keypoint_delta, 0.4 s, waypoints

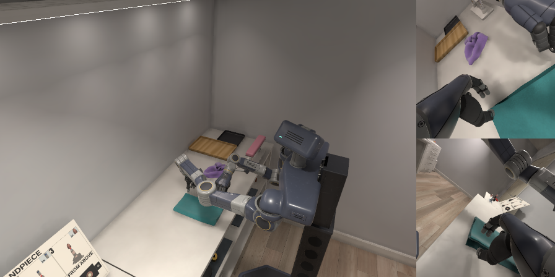R 109 1115 1223, -17 93 -34, -41 -38 -83, 35, tips 15 22 125, 24 71 126, 6 72 126, -10 40 66, -22 40 59. L -78 1115 1301, -10 97 -21, -43 -23 -87, 34, tips 15 -22 124, 24 -71 125, 6 -72 125, -10 -41 66, -21 -39 60. Base. Camera 1179, 1 51 86, 100 -2 0

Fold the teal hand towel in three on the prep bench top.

R486503454540499581533536566t500500500i500500500m500501500r500500499l500500499 L475510466506505513503499506t500500500i500500500m500500500r500500500l500500499 B500500500
